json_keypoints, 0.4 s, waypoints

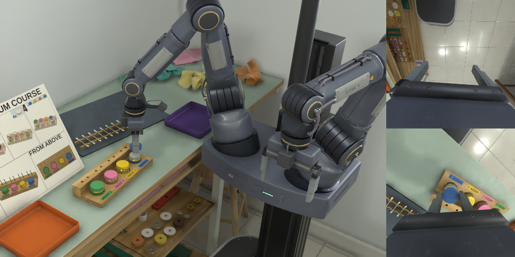R 306 -373 81, 0 0 -100, 71 71 0, 41. L 396 204 264, 0 0 -100, 0 100 0, 110. Base. Camera 1292 570 977, -69 -50 -52, -61 79 5
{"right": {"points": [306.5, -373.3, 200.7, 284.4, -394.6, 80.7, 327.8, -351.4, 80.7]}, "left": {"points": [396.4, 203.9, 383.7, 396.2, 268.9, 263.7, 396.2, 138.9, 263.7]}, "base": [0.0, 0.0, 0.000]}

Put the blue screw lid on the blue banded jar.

{"right": {"points": [307.0, -373.9, 193.5, 289.4, -392.4, 73.5, 325.4, -356.5, 73.5]}, "left": {"points": [396.6, 204.2, 383.6, 396.3, 269.1, 263.5, 396.3, 139.1, 263.6]}}
